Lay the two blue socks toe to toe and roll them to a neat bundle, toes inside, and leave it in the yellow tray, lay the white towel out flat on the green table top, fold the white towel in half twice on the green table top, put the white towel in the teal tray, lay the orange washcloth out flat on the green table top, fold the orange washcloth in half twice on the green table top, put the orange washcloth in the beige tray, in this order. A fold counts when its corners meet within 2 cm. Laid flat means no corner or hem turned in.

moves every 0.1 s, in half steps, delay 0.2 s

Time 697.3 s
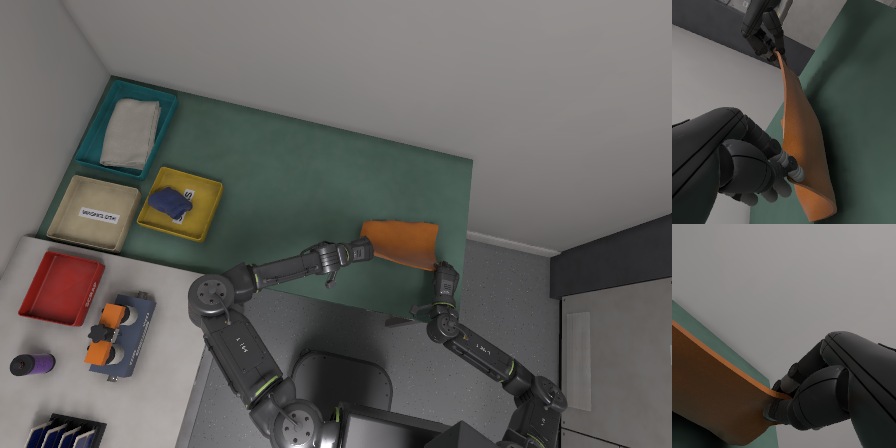C571 R605771304514579560516438577000t513531606i518542605m503541607r489539603l477540592e656744214 L548770314515590541401517498000t511449599i520461605m503466603r489462602l477460591e455708270

R489546444507500499500e490528451 L487546442503502503500
R490544445 L486544446503502503500
R488540447506500498500e484528448 L487542448503502503500
R490538448506500498500e483528446 L491538450503502503500
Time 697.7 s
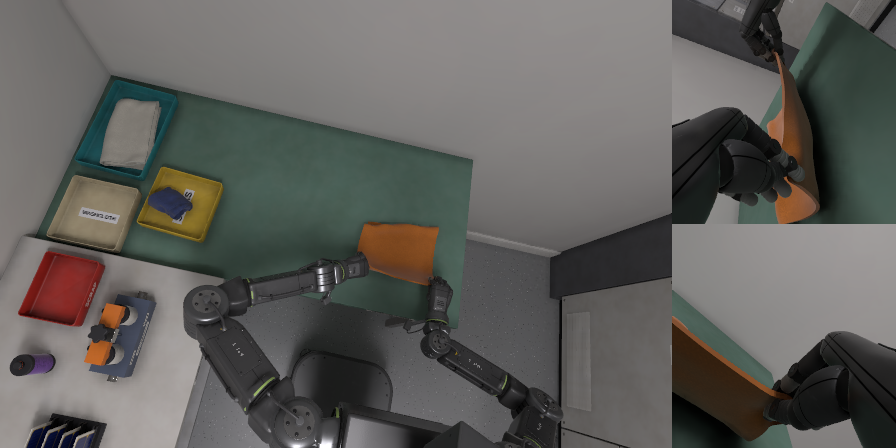C571 R603779295514576563516435575000t513531606i518542605m503541607r489539603l477540592e655748207 L546778305514589543401515499000t511449599i520461605m503466603r489462602l477460591e451715265

R491534450507500499500 L492536451504502505500
R492530454507500499500 L492532454
R495520467 L493522467
hold
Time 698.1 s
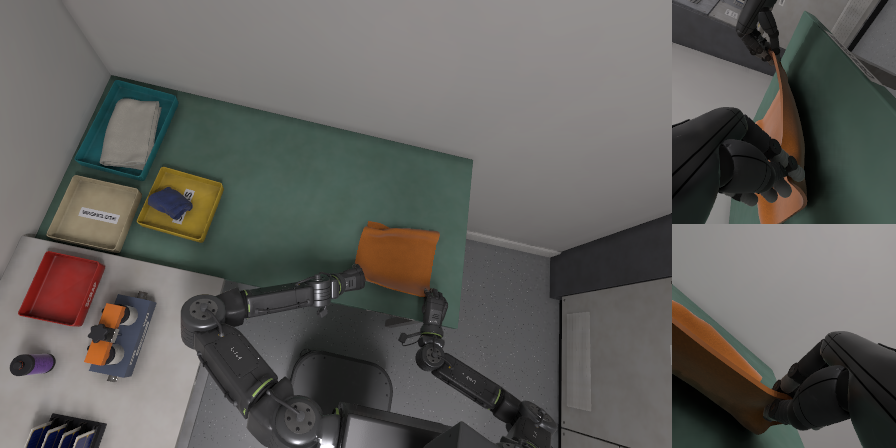C571 R602785287515574566516433572000t513531606i518542605m503541607r489539603l477540592e653753199 L544784297513589544401514501000t511449599i520461605m503466603r489462602l477460591e449720260

hold
hold
hold
hold
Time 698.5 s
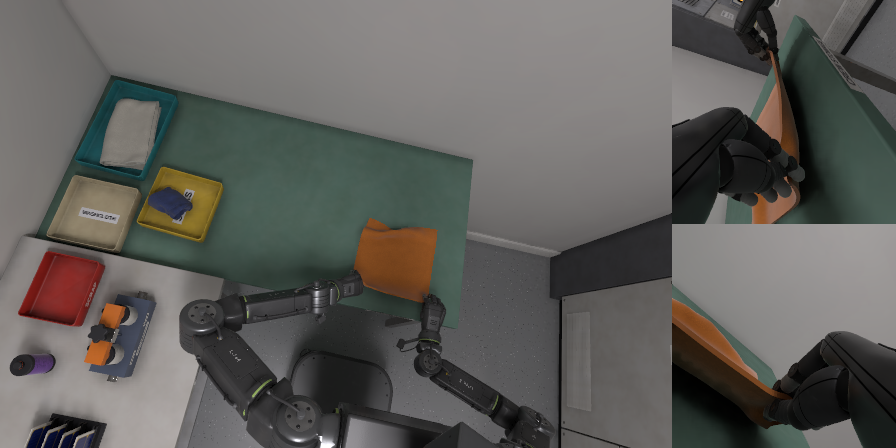C571 R601787284515573567515432571000t513531606i518542605m503541607r489539603l477540592e652754196 L543786294512589545401513501000t511449599i520461605m503466603r489462602l477460591e448722258

hold
L500498497
R501488507 L502488506
R503468521497500500500 L507466520499500498500
R506448534496500501500 L509448535
R509438545494500502500 L509436545496498498500
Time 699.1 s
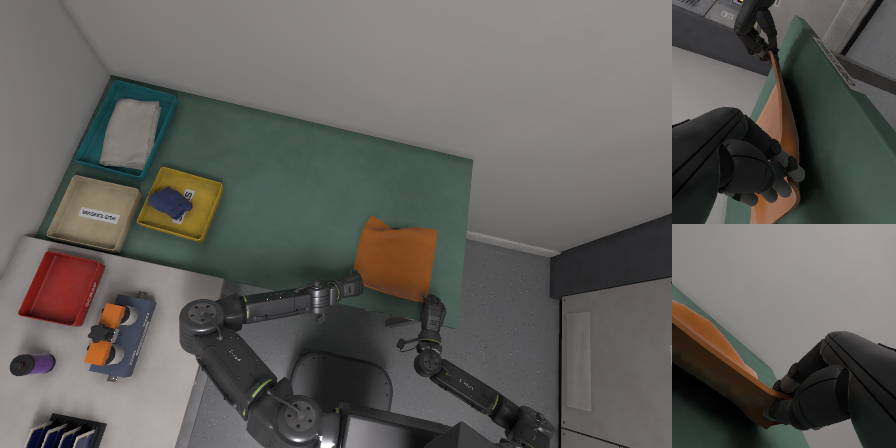C571 R601787284515573567515432571000t513531606i518542605m503541607r489539603l477540592e652754196 L543786294512589544401513501000t511449599i520461605m503466603r489462602l477460591e448722258

R510432549496500501500 L509432550495498497500
R512432551496500501500 L512432553495498497500
R512428553496500501500e510478549 L514430556
R511428556494500502500 L514430559496498498500
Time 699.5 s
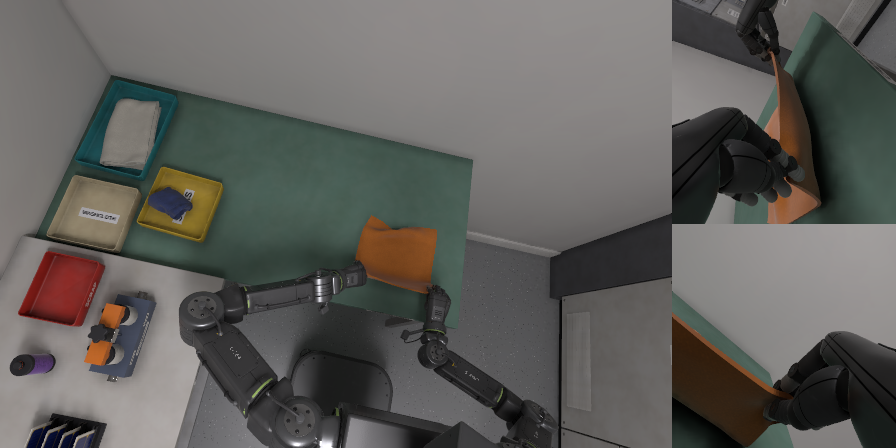C571 R602778291515575565516434573000t513531606i518542605m503541607r489539603l477540592e653752200 L545777301513590543401514500000t511449599i520461605m503466603r489462602l477460591e449716262

R512428561 L515428564496498498500e523444536
R514428562493500501500 L515430566495498497500
R515426564 L515426569
R516422565494498500500 L516424568497498497500
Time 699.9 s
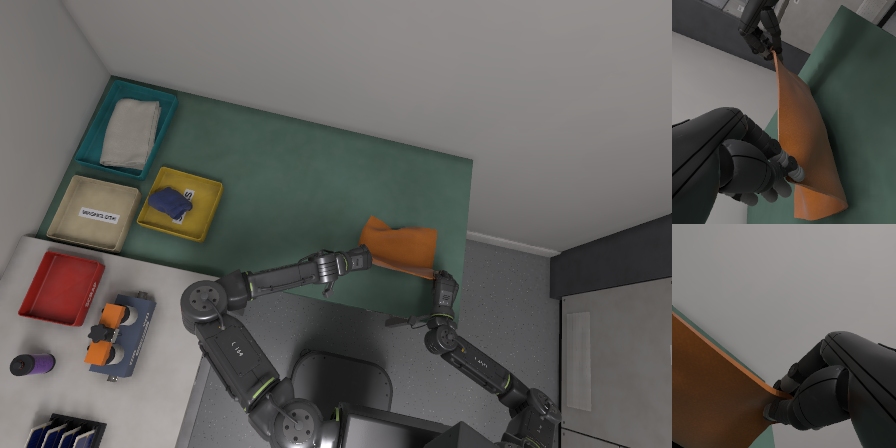C571 R604768300514577562517436575000t513531606i518542605m503541607r489539603l477540592e654749208 L547766310513590540401515499000t511449599i520461605m503466603r489462602l477460591e452708268

R516422568496498501500 L516422568497498497500
R515420569494500502500e498462565 L516424571497498497500
R514422572494500502500 L517424572497498497500
R517424572 L516426574497500497500
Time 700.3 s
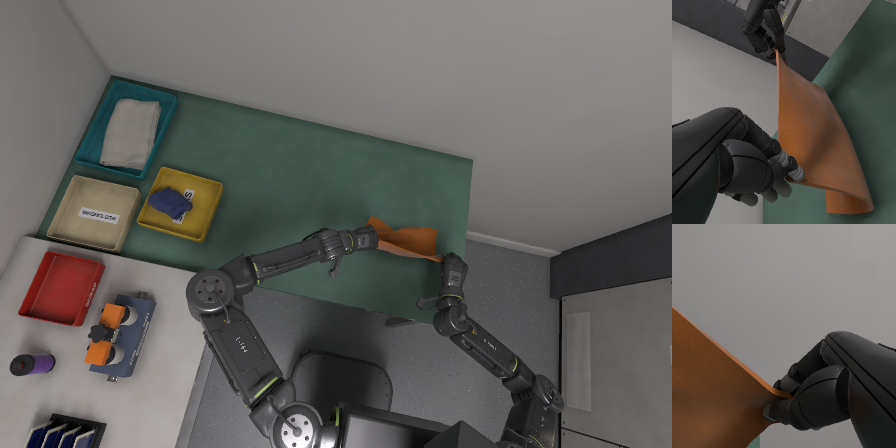C571 R607756311514579560516439577000t513531606i518542605m503541607r489539603l477540592e655744217 L550755322514591538401517498000t511449599i520461605m503466603r489462602l477460591e456701272

R517428572496500501500 L514432572497500497500
R520432570496500501500 L516434571497498497500
R519436571496500501500 L516438571497498497500
R517442575496500501500e483456557 L517442575e560488530
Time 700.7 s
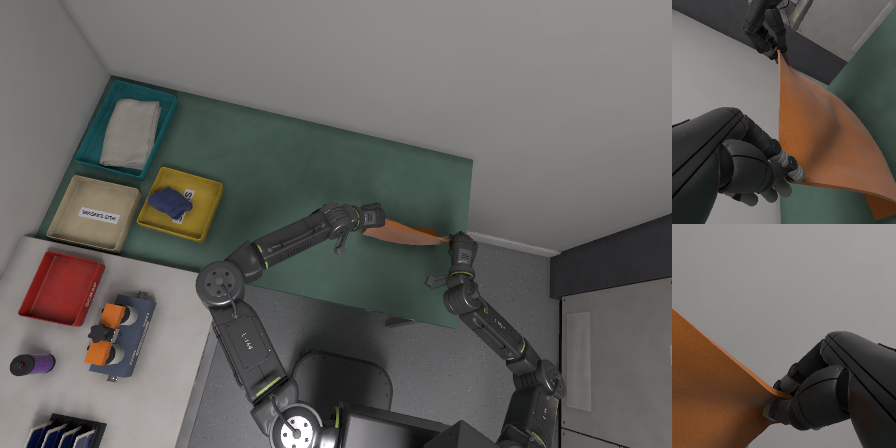C571 R610744323513581557517442579000t513531606i518542605m503541607r489539603l477540592e654738227 L552744334515592537402518497000t511449599i520461605m503466603r489462602l477460591e462698276

R517448581 L518448579
R518450585498500501500 L521450585
R516454586498500501500 L522450587499498498500
R516456583498500501500 L521452585
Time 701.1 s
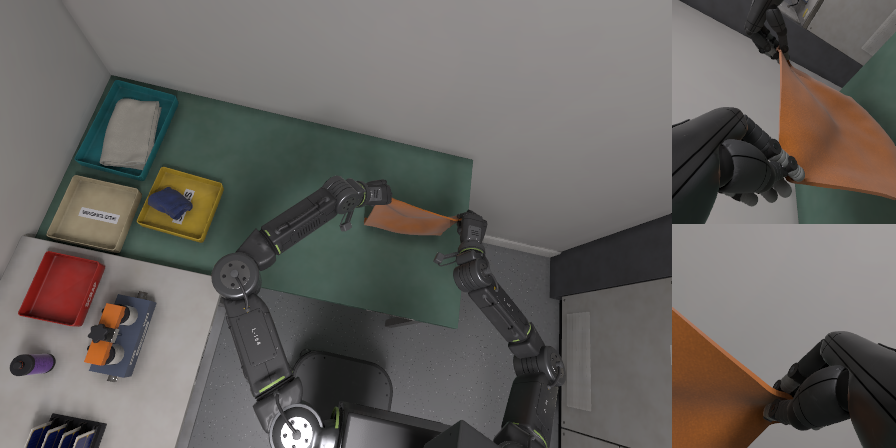C571 R612735335513583555517444581000t513531606i518542605m503541607r489539603l477540592e651732236 L555735346516592535402519496000t511449599i520461605m503466603r489462602l477460591e471696281

R515462579497500500500 L518456582
R516464571 L516460574
R514468559498500501500 L512466561500498500500
R511474543498500501500 L511476543499498498500
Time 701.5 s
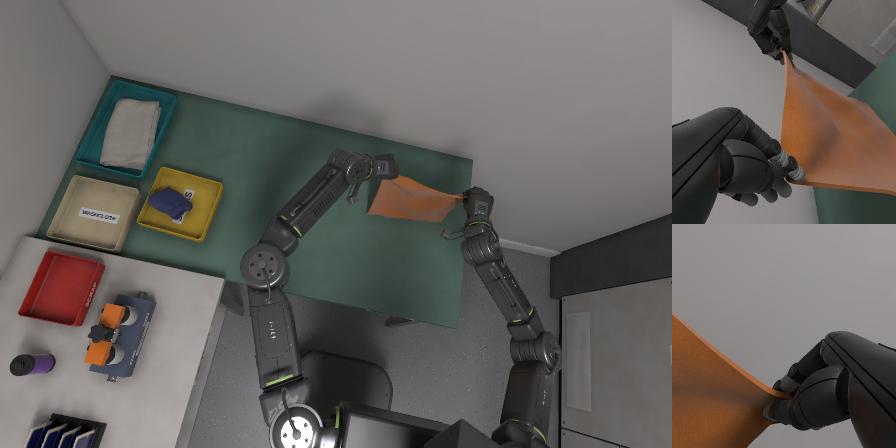C571 R615729349512584553518446582000t513531606i518542605m503541607r489539603l477540592e646725245 L558727361517593534402519495000t511449599i520461605m503466603r489462602l477460591e486695286

R508486525 L507490523
R504500505 L503504503
R499514490e505504496 L497518487
R496524477 L492528475
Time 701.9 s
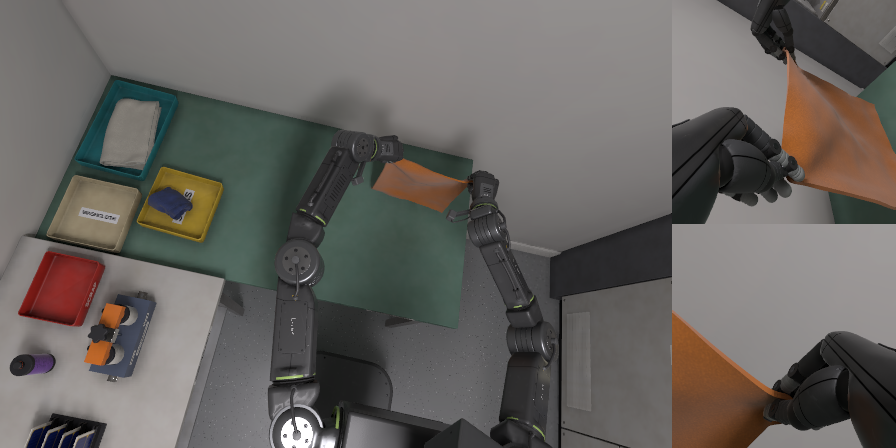C571 R617725357512585552518447583000t513531606i518542605m503541607r489539603l477540592e642720250 L560723369518593533402520495000t511449599i520461605m503466603r489462602l477460591e503692287

R494530468 L490532467e441518498
R491530462502500499500 L490532461501500502500
R489530457 L489532454
R488530452 L488532449
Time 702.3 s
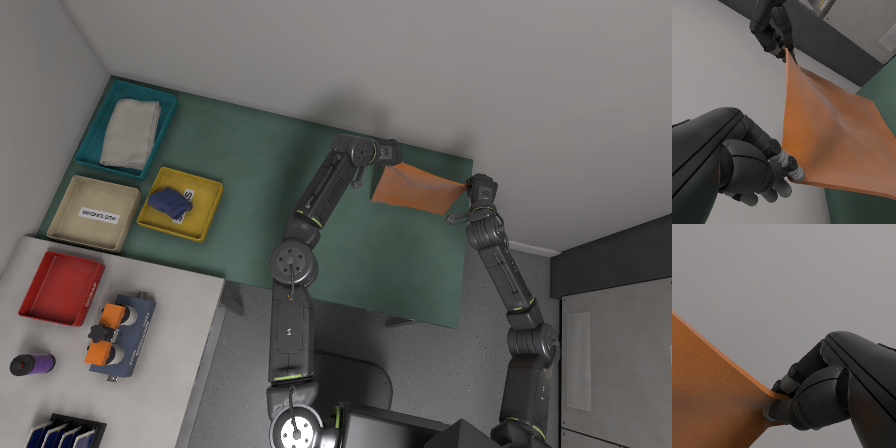C571 R617728355512585552518447583000t513531606i518542605m503541607r489539603l477540592e643722248 L560727367517593534402520494000t511449599i520461605m503466603r489462602l477460591e497694287

R488532447503500500500 L489534444501502502500
R490532445 L489534441
R490536443503500500500 L488538437
R489540438503500500500 L488540434503502500500
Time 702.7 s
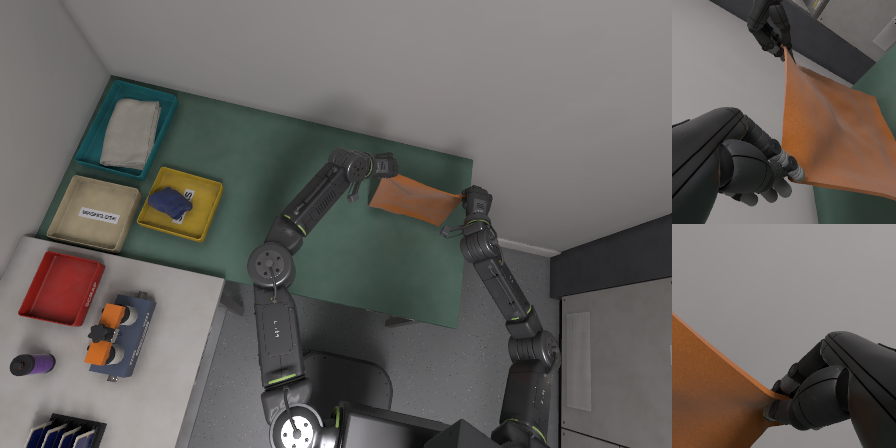C571 R615733348512584553518446582000t513531606i518542605m503541607r489539603l477540592e646727244 L558732361516592534402519494000t511449599i520461605m503466603r489462602l477460591e485696286

R486546435504500499500e519532457 L487544430
R485554431 L486550425
R483560428504500499500 L484554424501502502500
R483562425504500499500 L486558422501502502500e455508478
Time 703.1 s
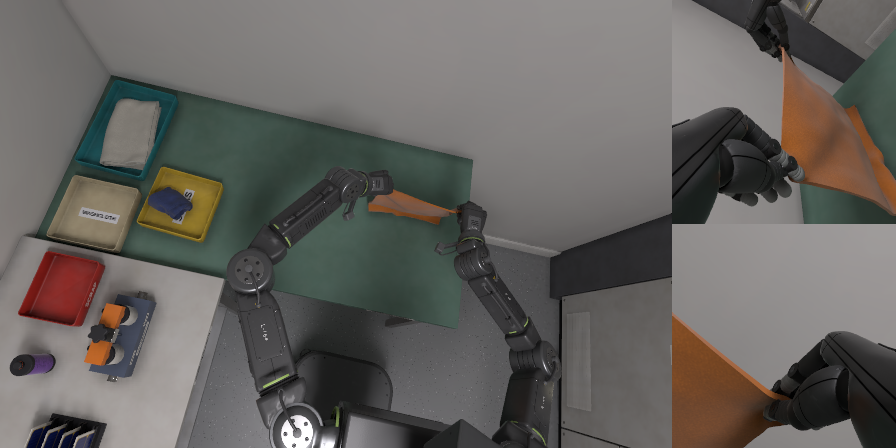C571 R613739339512583555518444581000t513531606i518542605m503541607r489539603l477540592e649733237 L556738351516592536402519496000t511449599i520461605m503466603r489462602l477460591e475699283

R482564423504500499500 L486558422503502503500
R483564422504500499500 L486560422
R483566422504500499500 L483564419501502502500
R485566421506500498500 L485566418501502502500
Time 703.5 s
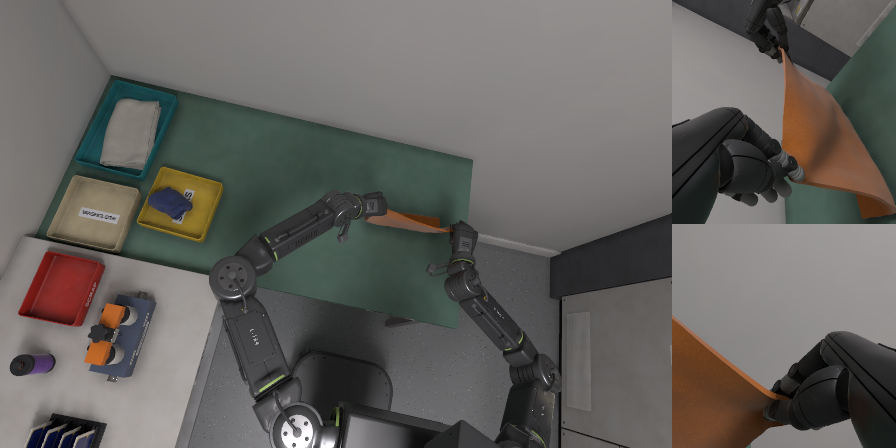C571 R611749328513581557517442579000t513531606i518542605m503541607r489539603l477540592e652739228 L554748339515592537402518496000t511449599i520461605m503466603r489462602l477460591e466700279

R487556432e508528451 L487556430501502502500
R491536455 L494534453e482506489
L496516474
hold
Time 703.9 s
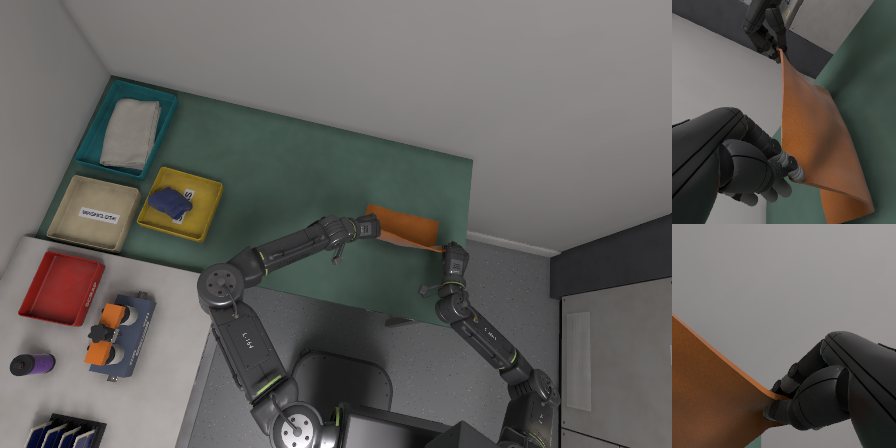C571 R608759316514579559517439578000t513531606i518542605m503541607r489539603l477540592e653745218 L551758327515591538401517497000t511449599i520461605m503466603r489462602l477460591e460702275

hold
R500500497
hold
R499504493 L499502493
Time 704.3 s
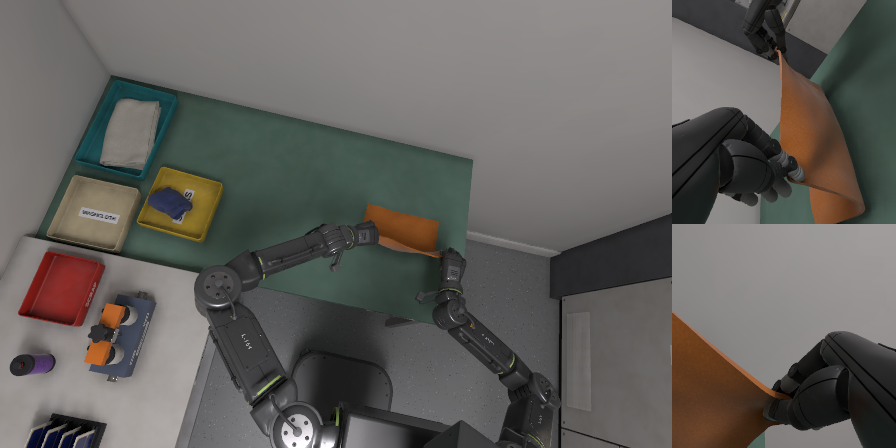C571 R607761313514579559517439578000t513531606i518542605m503541607r489539603l477540592e653746217 L550760324515591538401517498000t511449599i520461605m503466603r489462602l477460591e459702274

R495524473503500500500 L494522471501500502500
R490546451 L490542448503502500500
R485558436504500499500 L485554431504502502500
R484560432506500498500 L483558425504502502500
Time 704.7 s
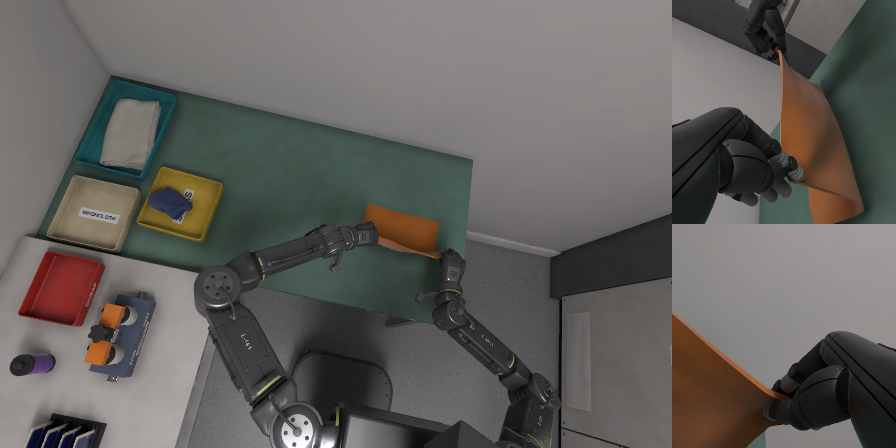C571 R607762312514579560517439577000t513531606i518542605m503541607r489539603l477540592e653746216 L550761323514591538401517498000t511449599i520461605m503466603r489462602l477460591e458702274

R484556432507500499500e497518450 L483558425
R487556432 L486558428503502503500
R486552435506500500500 L487554432
R485552436504500499500 L489552435504502502500
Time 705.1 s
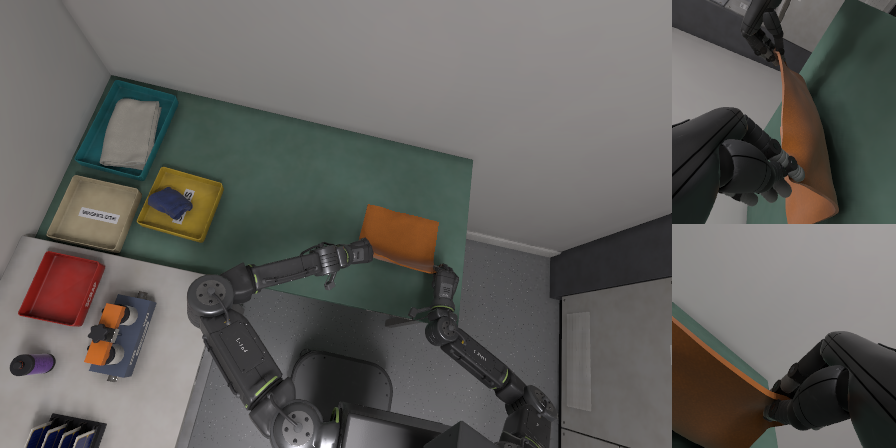C571 R605772302514577562516437576000t513531606i518542605m503541607r489539603l477540592e652751208 L547770313514591540401516499000t511449599i520461605m503466603r489462602l477460591e454708269

R486548438506500498500 L488548439504500502500
R486546441506500498500 L487544442504500502500
R489542444506500498500 L489542444504500502500
R491538450506500500500 L488538449
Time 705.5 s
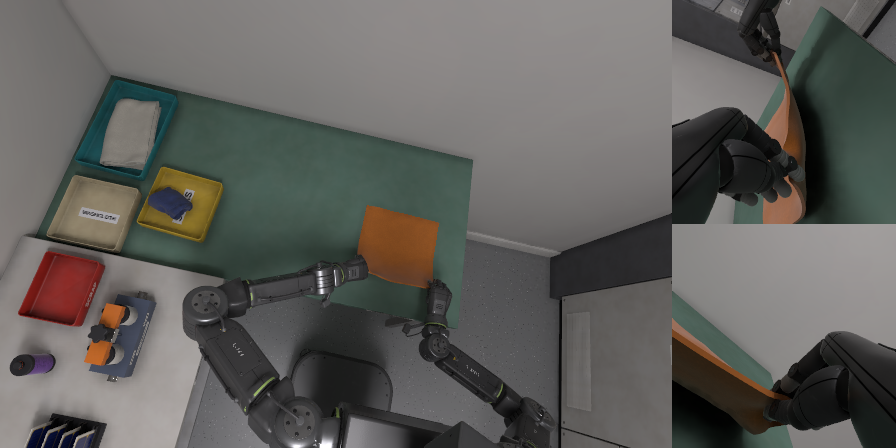C571 R603780293515576564516434574000t513531606i518542605m503541607r489539603l477540592e652753200 L545779303513590542401515500000t511449599i520461605m503466603r489462602l477460591e451716264

R494526466 L491526465
R497514479 L496514480501502502500
hold
hold
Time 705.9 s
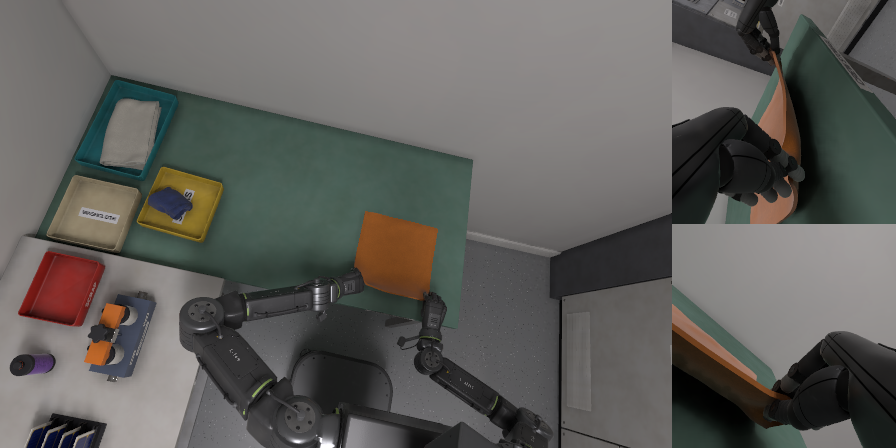C571 R601786285515574566516432572000t513531606i518542605m503541607r489539603l477540592e651755194 L543785295512589543401514500000t511449599i520461605m503466603r489462602l477460591e448721259

L500498497500500500500
hold
hold
hold
R501504492 L499506493501500502500
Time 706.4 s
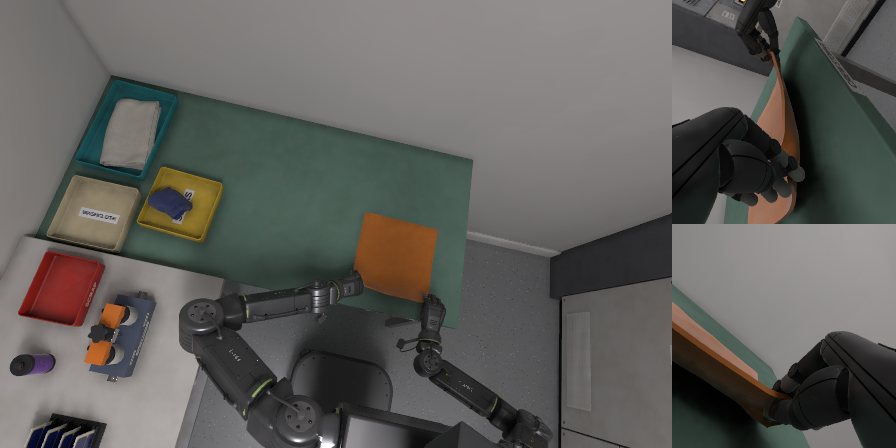C571 R601787284515573566516432572000t513531606i518542605m503541607r489539603l477540592e650755193 L543785294512589543401513501000t511449599i520461605m503466603r489462602l477460591e448721258

R501510486e504498499 L497514487
R500514479499500498500 L495518478503502503500
R500514479 L495520475
R499514477 L493520474501502504500
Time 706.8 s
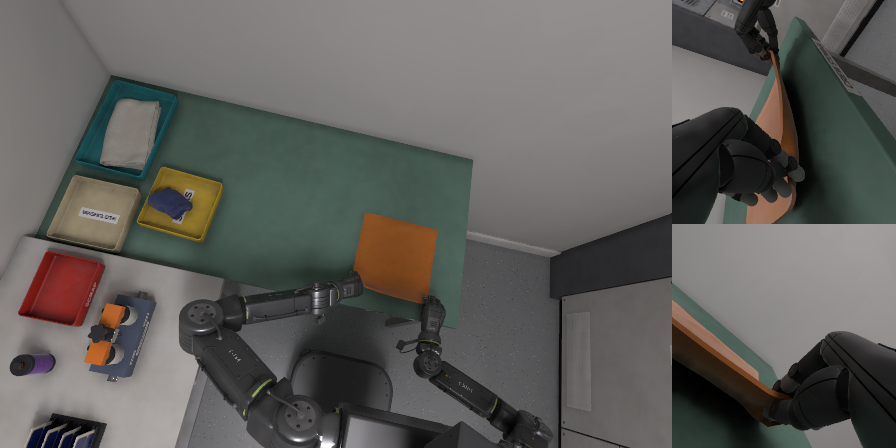C571 R601788283515573566516432572000t513531606i518542605m503541607r489539603l477540592e651755193 L543787293512589544401513501000t511449599i520461605m503466603r489462602l477460591e448722258

R498512476 L493520474
R499512477498500501500 L495520475501502504500
R497512479e496504480 L495520475
R498510486 L496514483
